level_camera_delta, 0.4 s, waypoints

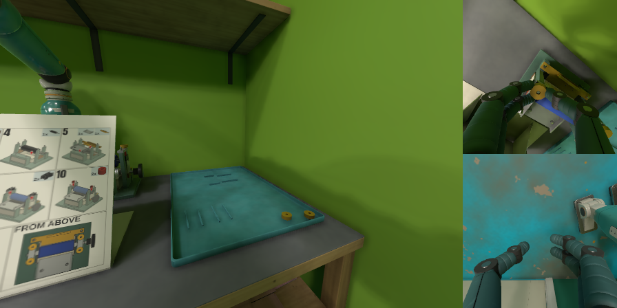R 99 700 -466, 0 100 0, -41 0 91, 33, tips 0 -26 146, 12 24 147, -12 24 147. L -553 74 522, 1 100 -1, 56 0 83, 14, tips 0 15 144, 12 -17 146, -12 -15 146. Base. Head 46 11. Camera 1047, 0 19 98, 100 0 0

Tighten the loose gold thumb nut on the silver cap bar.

R500500500500500500501t500500500i500500500m500500500 L500499498501607500486t500474486i500523490m500519492 E500500
